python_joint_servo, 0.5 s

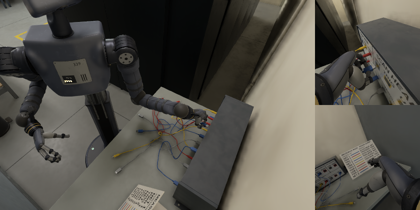R joints -43 8 9 138 74 -43 -2, 315 -115 242, 22 86 -46, 97 -14 20, 96, tips 15 -12 123, 21 106 124, 4 106 125, -13 107 122, -28 104 102. L joints -5 5 41 115 148 89 -87, 295 601 166, 34 33 -88, 64 -77 -4, 5, tips 18 -33 107, 19 -60 109, 7 -45 62, -11 -43 56, -22 -42 51. Torso joints 881. Base. Camera 749 209 979, -62 16 -77, 22 98 3
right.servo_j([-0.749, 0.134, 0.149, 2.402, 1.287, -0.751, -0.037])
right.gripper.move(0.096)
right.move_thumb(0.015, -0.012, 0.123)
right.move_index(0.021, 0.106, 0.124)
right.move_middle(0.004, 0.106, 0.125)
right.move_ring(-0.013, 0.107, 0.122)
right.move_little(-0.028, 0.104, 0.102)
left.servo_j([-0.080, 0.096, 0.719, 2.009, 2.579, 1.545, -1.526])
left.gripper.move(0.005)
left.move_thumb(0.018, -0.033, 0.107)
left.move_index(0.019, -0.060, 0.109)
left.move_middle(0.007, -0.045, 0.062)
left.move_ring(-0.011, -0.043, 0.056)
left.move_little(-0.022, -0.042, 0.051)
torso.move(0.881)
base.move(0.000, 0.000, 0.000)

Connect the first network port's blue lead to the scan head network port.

right.servo_j([-0.745, 0.133, 0.147, 2.401, 1.280, -0.752, -0.032])
left.servo_j([-0.048, 0.124, 0.719, 1.962, 2.580, 1.539, -1.525])
left.gripper.move(0.000)
left.move_thumb(0.021, -0.057, 0.091)
left.move_index(0.023, -0.037, 0.092)
left.move_middle(0.007, -0.044, 0.063)
left.move_ring(-0.011, -0.043, 0.055)
left.move_little(-0.021, -0.041, 0.051)
